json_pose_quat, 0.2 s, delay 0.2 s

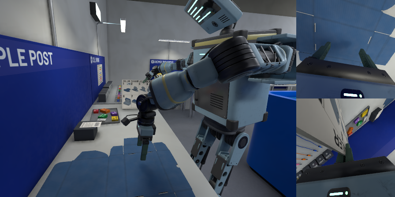R 223 -781 251, 75 27 -60, 10 86 50, 3. L 505 131 98, 11 -1 -99, -12 -99 0, 90. Base. Camera 658 644 460, -31 -92 -25, -95 32 3
{"right": {"position": [0.223, -0.781, 0.251], "rotation": [0.389, 0.149, 0.883, 0.216], "gripper": 0.003}, "left": {"position": [0.505, 0.131, 0.098], "rotation": [0.003, 0.997, -0.062, 0.054], "gripper": 0.090}, "base": [0.000, 0.000, 0.000]}

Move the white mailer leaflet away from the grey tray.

{"right": {"position": [0.222, -0.781, 0.241], "rotation": [0.389, 0.150, 0.883, 0.216], "gripper": 0.000}, "left": {"position": [0.504, 0.131, 0.098]}}
